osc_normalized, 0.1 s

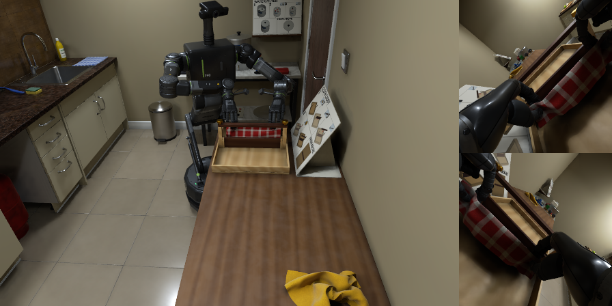R 527 -36 84, 29 -12 -95, 94 -17 31, 2, tips 16 42 122, 23 59 125, 7 58 125, -10 43 56, -22 42 51. L 611 152 85, 29 -14 -95, -75 58 -32, 1, tips 18 -40 123, 24 -56 125, 7 -56 124, -10 -43 56, -22 -42 51. Base. Camera 1888 -481 833, -81 25 -54, 32 95 -4

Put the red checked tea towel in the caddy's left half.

[-0.005, -0.002, -0.017, 0.000, 0.000, 0.000, 0.99, 0.000, 0.000, 0.000, 0.000, 0.000, 0.000, 0.000, 0.000, 0.000, 0.000, 0.000, 0.000, 0.000, 0.000, 0.000, -0.001, -0.002, -0.018, 0.004, 0.009, -0.007, 1.00, 0.000, 0.000, 0.000, 0.000, 0.000, 0.000, 0.000, 0.000, 0.000, 0.000, 0.000, 0.000, 0.000, 0.000, 0.000, 0.000, 0.000, 0.000]
